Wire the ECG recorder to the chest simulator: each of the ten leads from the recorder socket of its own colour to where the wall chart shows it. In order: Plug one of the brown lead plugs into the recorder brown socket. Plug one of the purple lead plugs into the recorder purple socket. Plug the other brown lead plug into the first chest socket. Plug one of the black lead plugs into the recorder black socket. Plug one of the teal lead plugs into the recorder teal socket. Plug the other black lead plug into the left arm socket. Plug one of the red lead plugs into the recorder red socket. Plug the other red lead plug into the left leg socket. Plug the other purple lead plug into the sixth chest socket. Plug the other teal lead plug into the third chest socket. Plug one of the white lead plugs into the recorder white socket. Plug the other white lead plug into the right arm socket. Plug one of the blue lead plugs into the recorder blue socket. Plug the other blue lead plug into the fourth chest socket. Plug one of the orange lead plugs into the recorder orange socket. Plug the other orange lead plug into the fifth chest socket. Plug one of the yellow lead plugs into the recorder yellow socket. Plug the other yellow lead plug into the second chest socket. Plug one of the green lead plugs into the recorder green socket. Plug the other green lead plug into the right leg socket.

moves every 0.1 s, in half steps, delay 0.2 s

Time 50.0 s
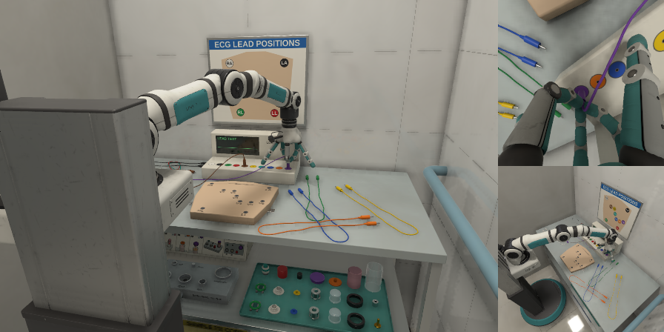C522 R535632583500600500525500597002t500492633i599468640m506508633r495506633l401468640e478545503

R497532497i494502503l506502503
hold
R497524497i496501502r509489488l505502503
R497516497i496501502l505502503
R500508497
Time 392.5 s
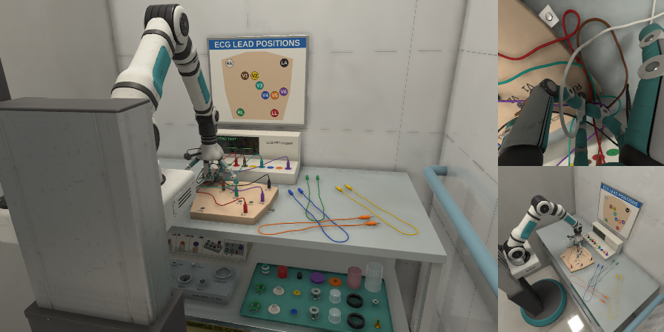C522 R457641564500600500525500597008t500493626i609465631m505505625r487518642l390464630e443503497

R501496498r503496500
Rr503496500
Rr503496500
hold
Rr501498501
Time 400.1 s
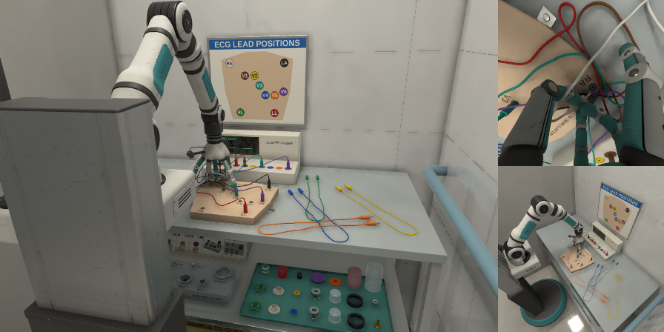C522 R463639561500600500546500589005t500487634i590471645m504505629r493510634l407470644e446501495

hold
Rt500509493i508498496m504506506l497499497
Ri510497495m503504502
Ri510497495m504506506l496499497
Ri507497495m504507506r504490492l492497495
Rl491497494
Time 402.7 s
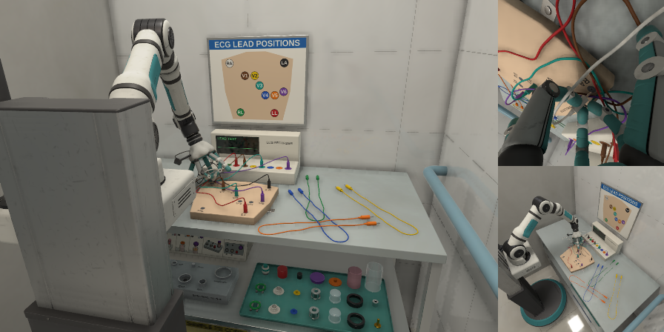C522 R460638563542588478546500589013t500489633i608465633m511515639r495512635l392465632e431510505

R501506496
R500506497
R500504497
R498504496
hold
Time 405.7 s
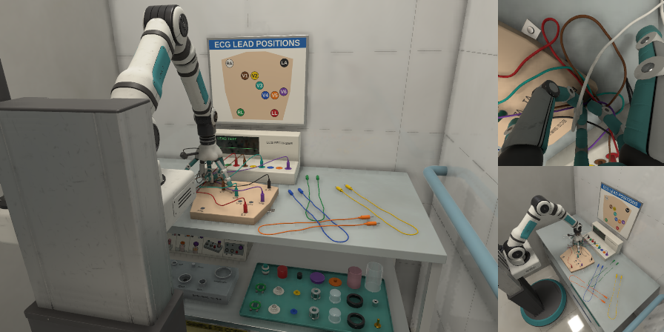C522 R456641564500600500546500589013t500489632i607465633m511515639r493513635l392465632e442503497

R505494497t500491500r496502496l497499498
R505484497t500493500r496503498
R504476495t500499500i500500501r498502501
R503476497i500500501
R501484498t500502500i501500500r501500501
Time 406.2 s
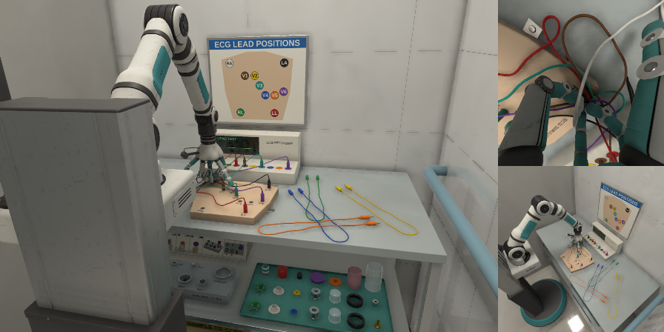C522 R457640564500600500546500589020t500480632i612464629m510513632r489514631l387463629e442501496

hold
hold
Rt500501500m500499500
Rt500504500m497496500r502497500
Rt500505500
Rt500505500r502496500
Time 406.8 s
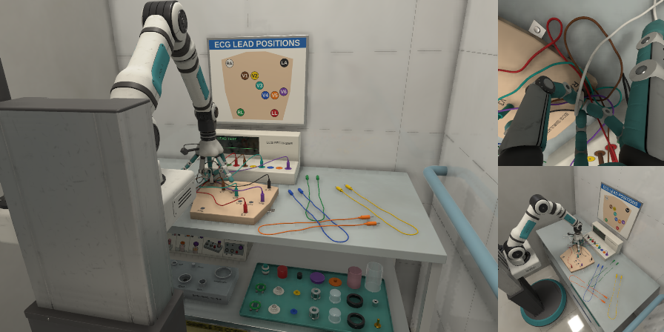C522 R457637564500600500546500589019t500482632i613464629m510513632r490514632l387463629e442500495

Rt500505500m497496500r502496500
Rt500505500m497496500r503496500
Rt500505500m497496500
Rt500505500m497496501r503496500
Rt500499500m499500500r502498500
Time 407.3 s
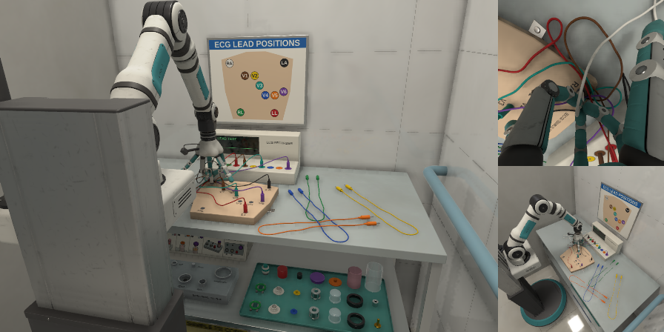C522 R457637564500600500546500589005t500490632i613464629m506508633r493509633l387463629e442500495

Rt500505496i499500501m496496496r504496496l501500501
Rt500511491i496501503m493491491r507491492l504501503
R503502497t500516487i493502506m490488487r509488488l507502506
R501506496
R500512497i494502505l506502505
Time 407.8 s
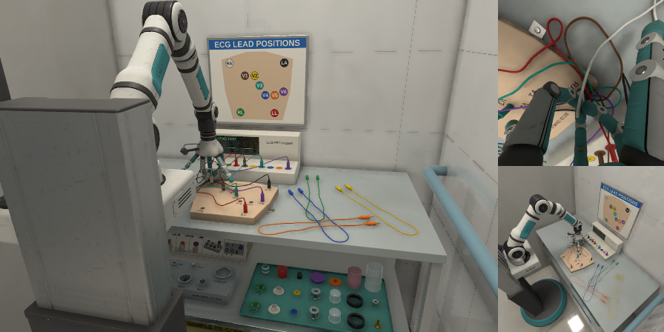C522 R457637564500600500546500589002t500492633i610464632m506506633r493508633l390464632e442500495

R501516498i494502505l506502505
R503518497i494502505l506502505
R503518497i494502504l506502504
R501520496i497501502l503501502
R503522497
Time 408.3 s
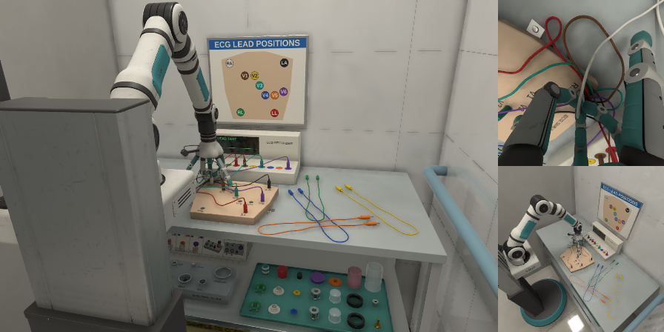C522 R457639564500600500546500589002t500492632i602467639m506506633r493508633l398467639e443501496

R503522497i498501501m490488488l503501502
hold
R503518497
R503514497i497501502
R503508497i496501502
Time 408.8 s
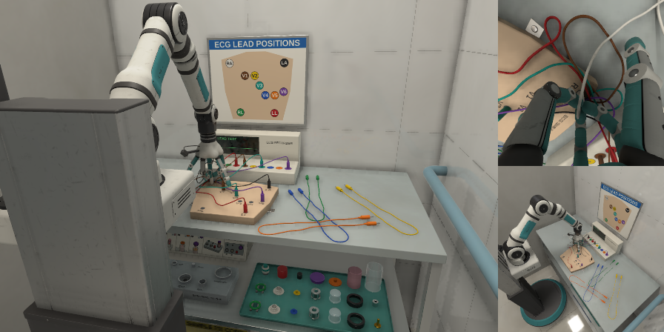C522 R457639564500600500546499589002t500492632i597469642m506506633r493508633l404469642e443502496

R503504497
hold
R503504497i498500501
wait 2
R501498498
hold
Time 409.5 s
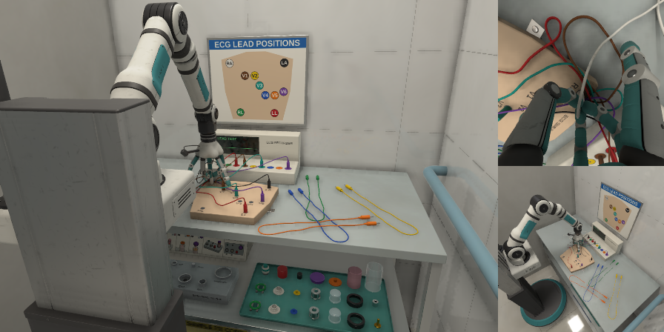C522 R457639564500600500546500589002t500492632i592470644m506506633r493508633l404469642e443501496

hold
hold
R501498498
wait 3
Rt500514487
Rt500507492i505499497m495495492r505494492l496499497
Rt500492498i515496490m504507497r496506499l491497494
Rt500483500i516495489m510515499r493511500l485495488
Rt500482502i514495490m511516501r489516501l487496489
R501498496t500485502i510496492m509512502r492512501
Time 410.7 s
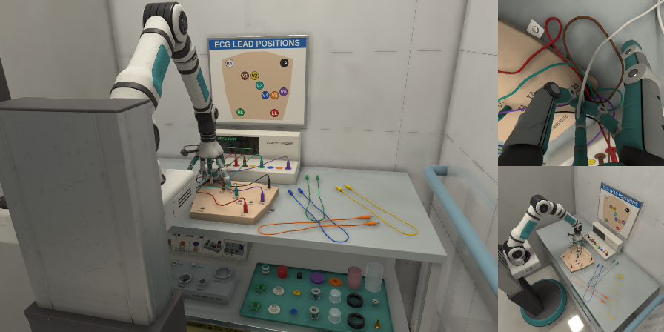C522 R457639564500600500546500589006t500489631i599468640m506508630r493509631l398467639e442501496

Rt500494500m504506501r495506500
Ri503499497r499502500l495498495
R501496498l495498495
R501486498
R503472497i503499498
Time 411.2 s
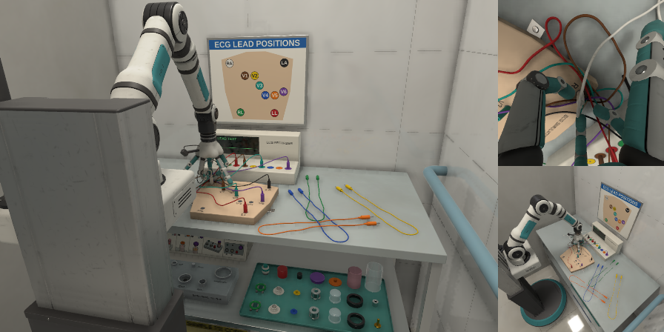C522 R457638564500600500546500589040t500472632i612463630m517523632r484523633l392465634e442501496

R503444497l498499498
R506420500500502500500i502500498
R518400497500508500500i501500499
R538398493500520500500
R570420492500538500500
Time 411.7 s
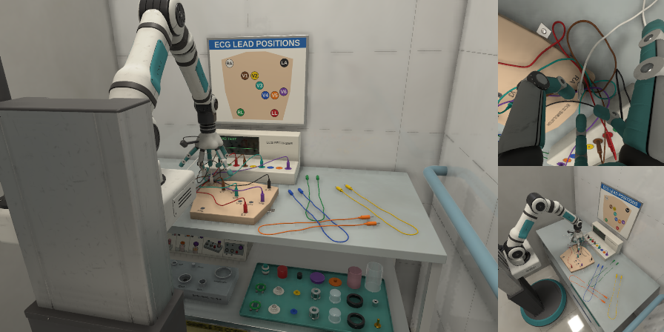C522 R458625564500600500547500588040t500472632i613463629m517523633r484523633l392464634e441493488

R597446491499554502500
R613466491499562502500
R610474492500560500500
R586482492500548500500
R559488493500534500500
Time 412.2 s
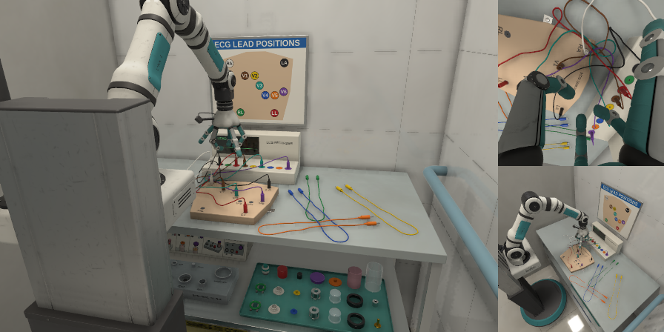C522 R480608563500600500579500561040t500472632i613463629m517523633r484523633l392464634e450491482

R531494495500516497500
R510498498500504497500
hold
hold
hold
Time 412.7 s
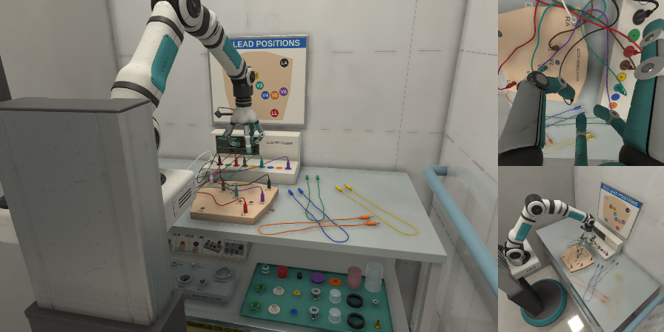C522 R491606562500600500590500543040t500472632i613463629m517523633r484523633l392464634e453492483

hold
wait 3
B500496500
B500486500
B500471500
B499457500
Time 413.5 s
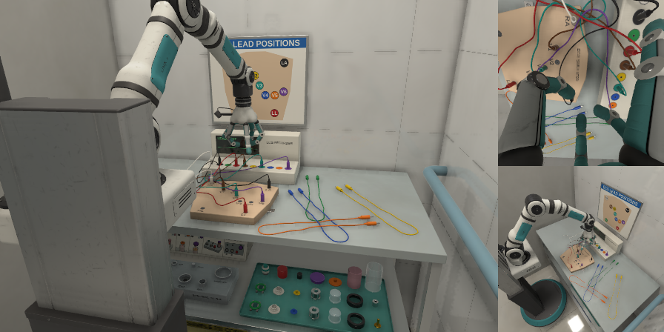C522 R492606562501600500590499543040t500472632i613463629m517523633r484523633l392464634e455492482

B499447499
B499442499
B499442499
B499446500
B500454500
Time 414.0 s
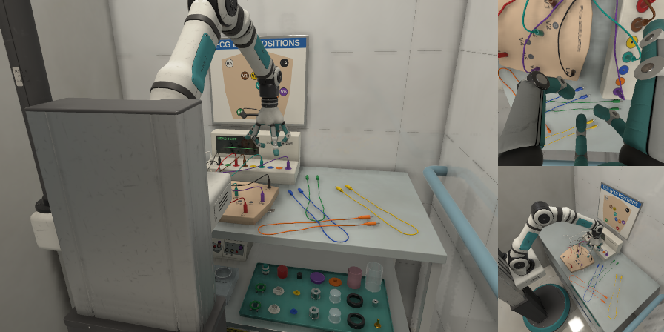C522 R520606554500600500590500543040t500472632i613463629m517523633r484523633l392464634e482492475

B500466500
B500480499
hold
hold
hold
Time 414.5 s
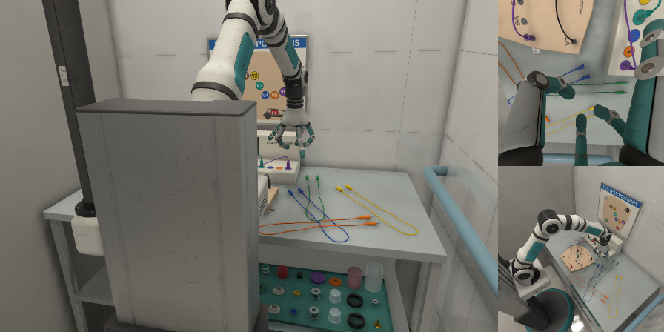C522 R536606550500600500590500543040t500472632i613463629m517523633r484523633l392464634e497492471

hold
hold
hold
hold
hold
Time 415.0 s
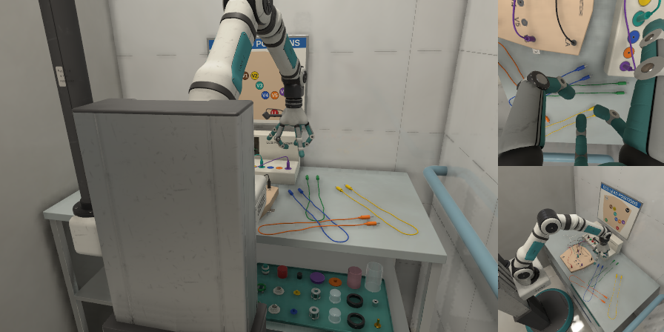C522 R535606551500600500590500543040t500472632i613463629m517523633r484523633l392464634e497492471

R500530497
R498562496
R497584497
R496588499
R496590499
R497588497
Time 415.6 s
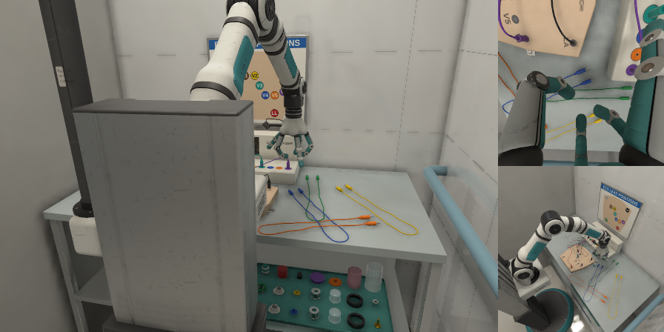C522 R535620551500600499590500543040t500472632i613463629m517523633r484523633l392464634e500498477

R497578497
R498562499
R498532499
R500508497
hold
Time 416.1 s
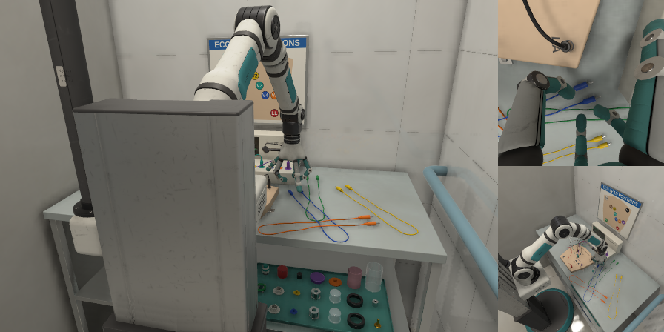C522 R534641551500600499590500543040t500472632i613463629m517523633r484523633l392464634e503507485

R501498498
R501502498t500502500m499499500r501498500l495499495
R501520498502502501500t500501500m500499500r500499500
R501538496502504501500t500504498i498501502m498497498r502496498l496499497
R501542496500504500500t500501500i500500501m499499500r501499500l496499496
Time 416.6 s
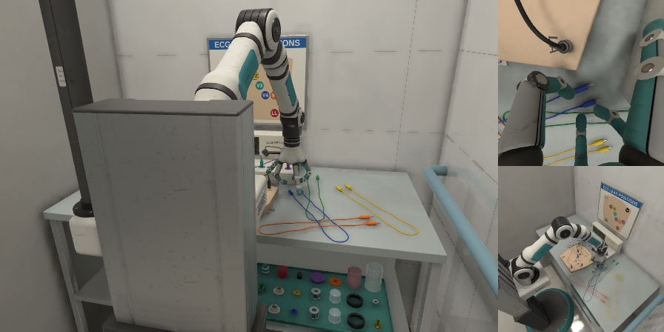C522 R534642551500600500590500543039t500473632i613463629m516523632r484522633l392465633e503508485

R500532497l496499496
R500524497t500504498i497501502m497496498r503496498l499500499
R500518494t500500501i499500500m500500501r500499501l498499498
R500510494t500501500m499499500r501499500l499500500
Rt500504498i502499498m497496498r503496498l504501503
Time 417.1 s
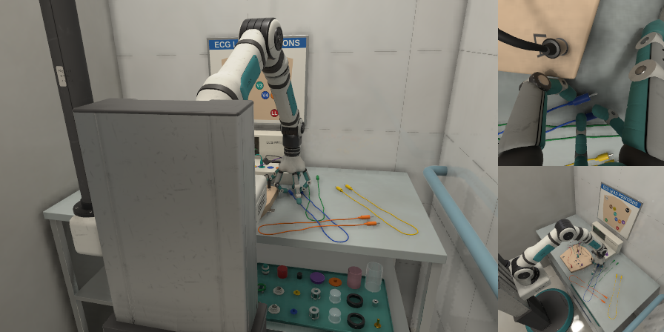C522 R534651550500600500591500541031t500477631i610464632m514520631r486519632l388464630e505513488

Rt500499501i504499496m500500501r500501500l500500499
R498500499t500498502m500500501r499501501
Ri504499496l496499496
Rt500496503l496499496
Rt500502501i505498495m498497500r502497500
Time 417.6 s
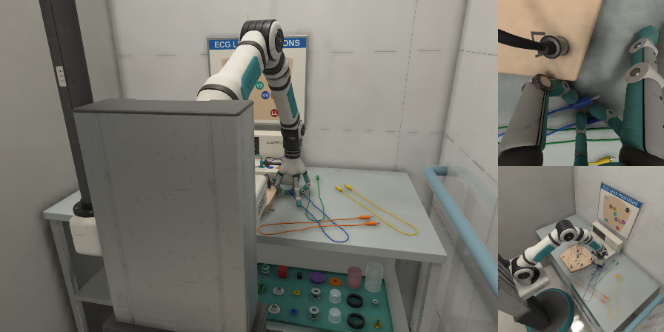C522 R534652550500600500591500541030t500478631i608465634m514519632r486519632l392465633e505513488

Rt500504501m497496500r503496500
Rt500505500m497496500r503496500
Rt500505500m497496500r503496500
Rt500505500m497496500r503496500
Rt500505500m497496500r503496500
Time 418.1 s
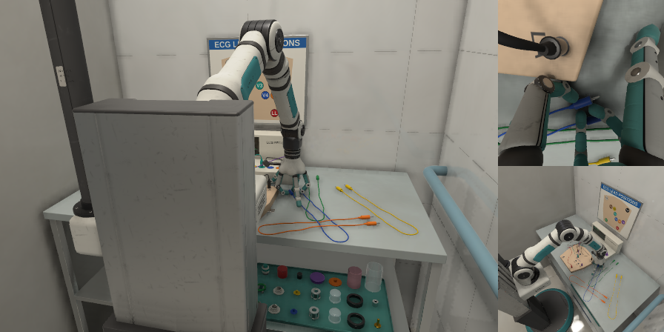C522 R534652550500600500591500541022t500481633i609464633m511515633r489516633l392465633e505514488

Rt500505500m497496500r503496500
Rt500505500m497496500r503496500
Rt500500499m500499500r503496500
Rt500504496i503499498m498496496r503496496l496499497
Rt500508493i500501500m495492492r505493492l499499499
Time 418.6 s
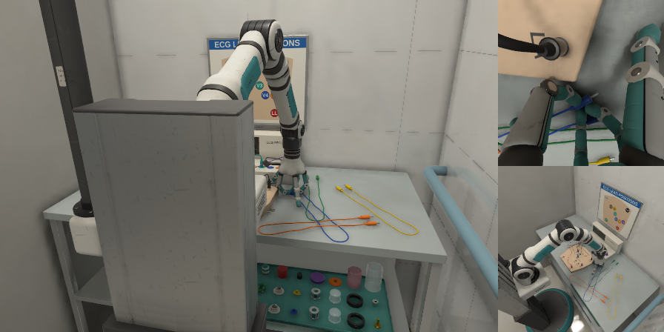C522 R534652550500600500591500541011t500488634i609464633m508512634r492512634l392465633e505513488

Rt500513490i496501503m493490490r506491489l503501502
Rt500512491i494502505m494490491r505491491l507502505
Rt500508494i494502505m496493494r503493494l506502505
Ri494502505m497492494l506502504
Ri494502504l506502504
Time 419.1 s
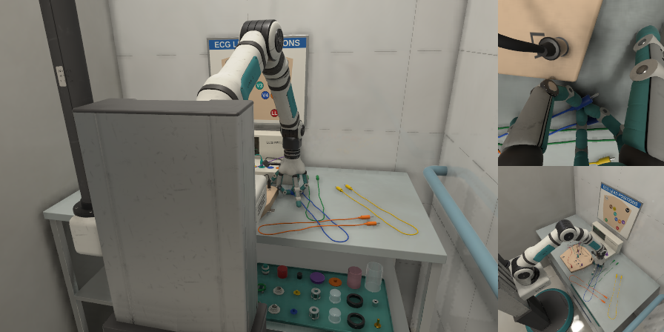C522 R534652550500600500591500541010t500488632i606466635m507512633r493511633l395466636e505513488

Ri494502504r503492494l506502504
Rl507502504
Rt500509494i494502504
Rt500510493m496491493r504491493l507502504
Rt500511492m496490492r504490492l507502504
R501494498t500511491r504489491
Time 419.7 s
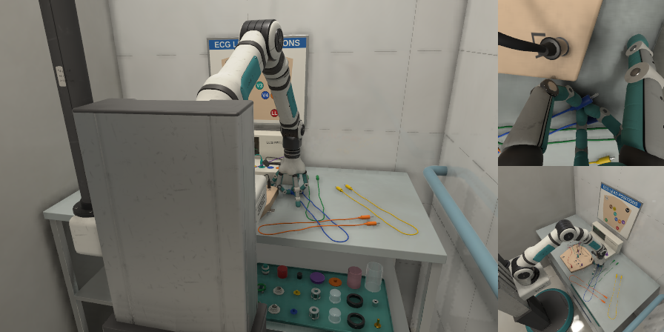C522 R534652550500600500591500541010t500488632i599468640m507512633r493511633l402468640e505513488

R501478498m496489492l507502504
R501452498l506502503
R500422497t500508494m498492494r502491493l505502502
R512410495500514500500
R535416490500536500500i499500500m498491494
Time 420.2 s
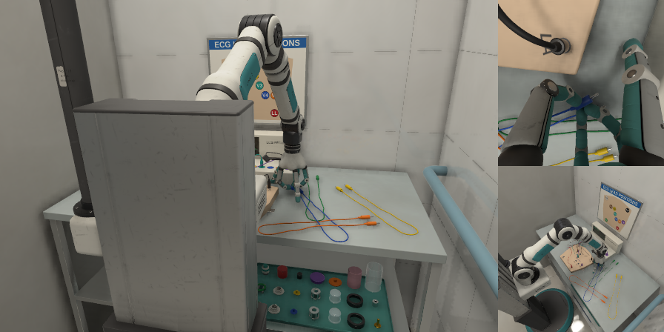C522 R534642550500600500591500541010t500488632i595469643m507512633r493511633l410471644e503507485

R557442486500558500500t500510493m497490493r503490492
R571474482500574500500t500509494i499500500m498491494r502491493
R578494480500584500500t500510492i497501501m497490493r503490492
R579498478500586500500t500511491m497489492r503489491
R577504481500582500500i496501502
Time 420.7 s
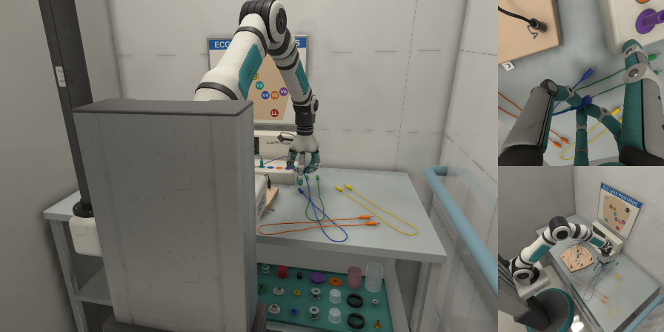C522 R549630547500600500599500487010t500488633i593470643m507511633r493511633l412471645e508503478

R570518486500574500500i497501501r503488491
R552534495500554500500
R528546501500528500500
R510552503
R505550504t500510492m498490493r502489492
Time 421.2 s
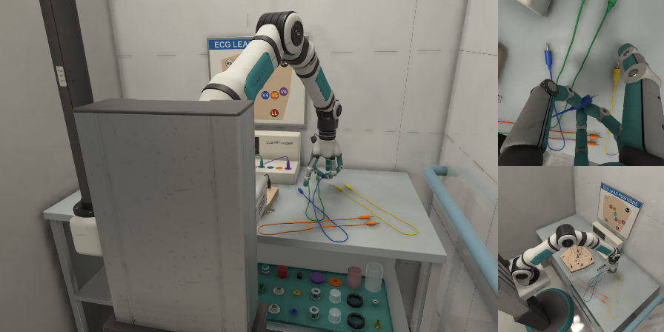C522 R565637545499600500577500436010t500488633i589471645m507511633r493511633l412471645e517512480

R505548504t500508494m499491494r501491493
R505548504
R505540504501500498500m499491495
R502530501
R499518502m496493494r504493494
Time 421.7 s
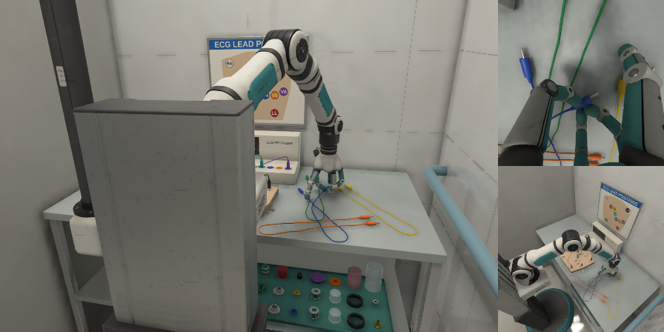C522 R566650546500600500577500436010t500487633i589471645m507511633r493511633l412471645e520521484

Rt500510492m495492493r505492493l501500501
R497512497t500511491m495491492
Rt500512490m494490491r506490491
Rt500512491
R500498500500500500500r506490492
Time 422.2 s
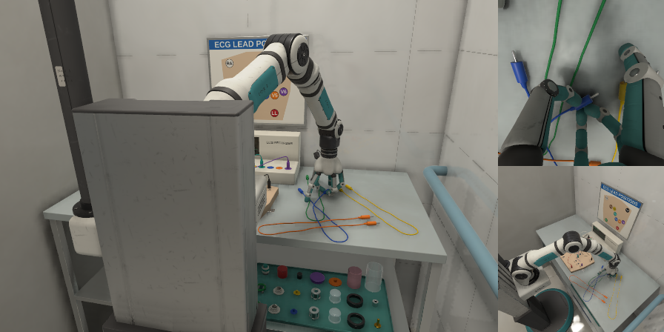C522 R567651547499600501577501436010t500488632i589471644m507511633r493511633l408471644e521522484

hold
hold
hold
hold
hold
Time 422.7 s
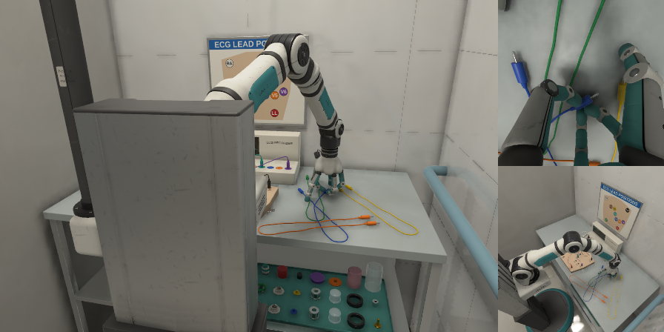C522 R567651547499600501577502436010t500488632i589471645m507512633r493511633l409471644e521522484

R498498499500500500500
hold
hold
hold
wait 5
Rt500507494i507498497m497494494r503494494l495498498
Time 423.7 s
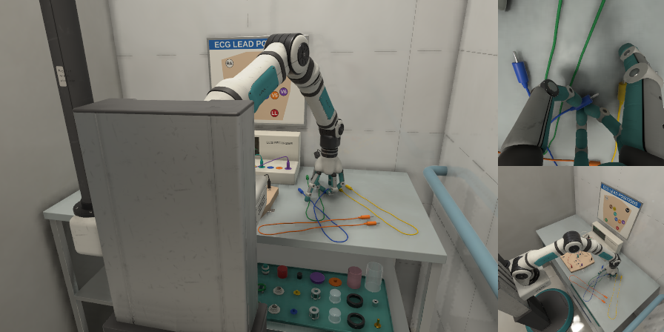C522 R567651547499600501577502436010t500488632i589471645m507512633r493511633l409471644e521522484

Rt500498498i516495491m502500498r498501498l491496495
Rt500492500i520493487m505505499r495505499l482493487
Rt500491501i517494488m506505500r495505500l484495488
Ri510497491m505505501r496505501l488496491
Rm502502501r498502501l493498494
Rt500499500
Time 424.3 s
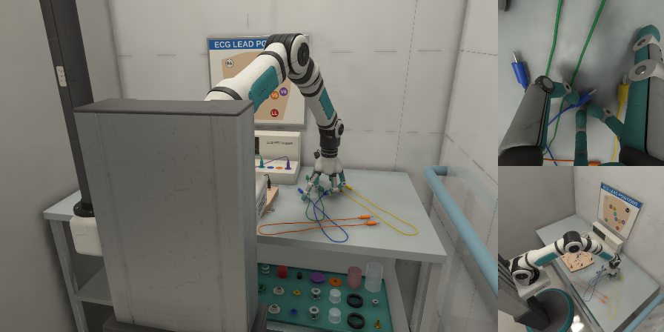C522 R567651547499600501576502436024t500480633i611464631m512516632r489516632l391464632e521522484

Rt500501500i502499498
R495506496498500499500i502499498l498499498
R494512495l498499498
R494510495498500499500i504499496
Rl496499496
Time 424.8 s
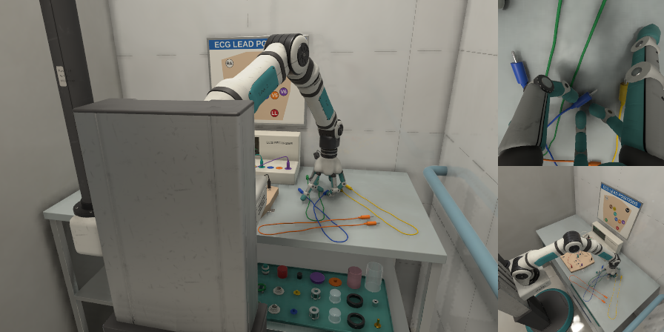C522 R566652547499600500577501436025t500480633i609465633m512517633r488517632l391464632e520522485

Rl496499496
hold
R501498498500498500500l497499498
R503498500500492500500
R504502501501488498500l497499497
R503506503501490498500
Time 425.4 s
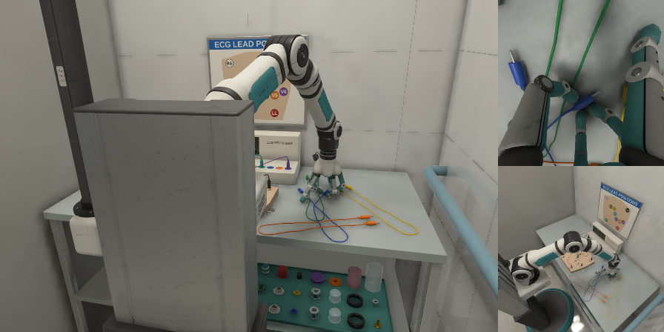C522 R566653547500600500578500438025t500480633i609465633m512517633r488517632l389464631e520523485

R502508501500494500500
hold
Rt500499501
hold
Rr501500501
Rt500501501m499499501r501499501
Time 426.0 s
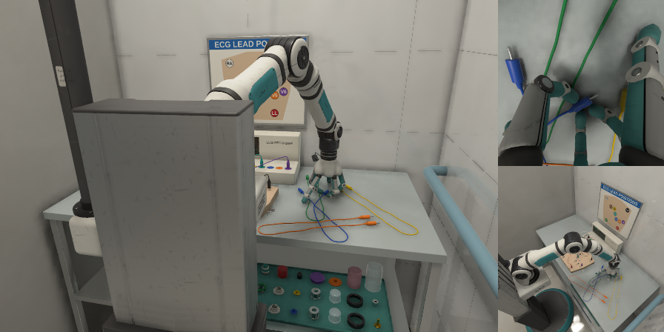C522 R567653547500600500581500442024t500480632i609465632m512516632r488516632l387463629e521524485

Rt500504501m498496501r503497501
Rr503497501
Rt500504500m497496500r503497500
Rt500504500m497496500r503496500
Rt500504500
Rt500499500m500500501r500500501
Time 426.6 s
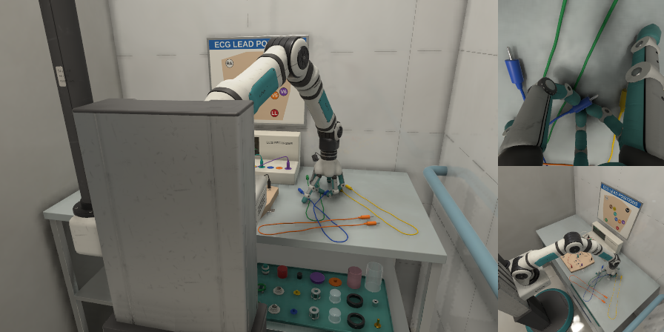C522 R567653547500600500581500442013t500485632i609465633m509512632r491512632l387463629e521524485

Rt500505497i502499498m497496497r502496497l502501502
Rt500509493i499500501m495493494r505493494l506502505
Rt500512491i496501503m493491492r506491492
Rt500511492i494502505l506502505
R500500497i493502506l506502505
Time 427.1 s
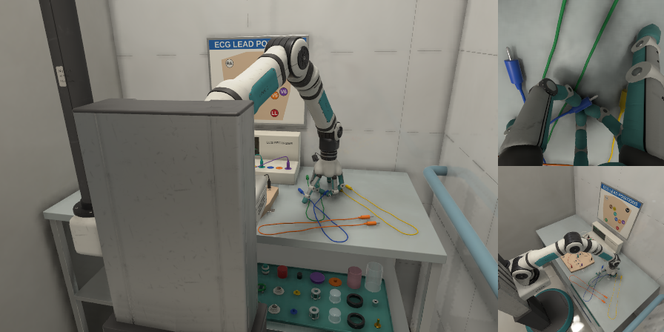C522 R567654547500600500581500442010t500487631i609465633m507511631r493511631l391464632e521524485

R500488497i494502505
R500468497i492502506l506502505
R498438496l506502505
R495408496i497501502l506502504
R495386496500498500500i498501502l506502504
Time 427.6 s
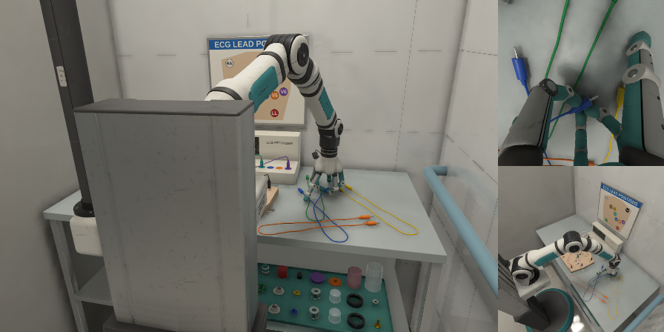C522 R567647547500600500581500442009t500487631i601467639m507511631r493510631l397467637e520520483

R497376500500492500500i497501502l505501503
R501376514500474500500i498501501l505502503
R501390527499452502500i500500499l505502503
R497428540497430500500
R494466547498418499500
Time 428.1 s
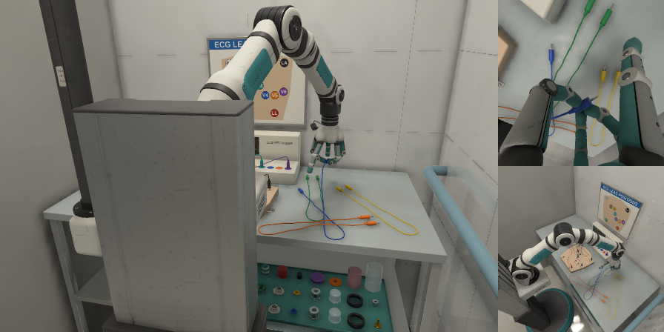C522 R567616550500600501591500458009t500487631i595469643m507511631r493510631l405469642e513506477

R492490549500414500500l503500501
R494498547500414500500
R494500547500412500500
R491498550500414497500l503501501
R493496563499418489500
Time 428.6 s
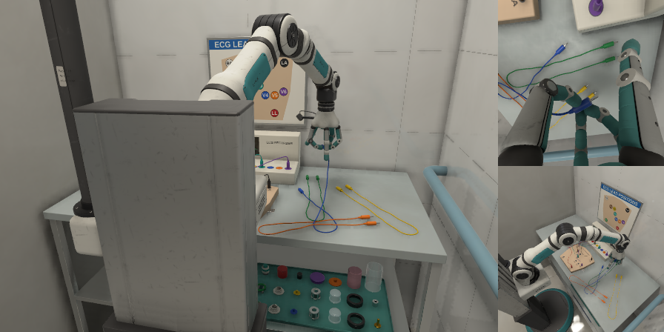C522 R565612563500600500594500535009t500487631i595469643m507511631r493510631l409470644e513513483

R496494578500422476500
R496492591504430461500
R496490600509440453500
R493490600515450452500
R490494592517460459500
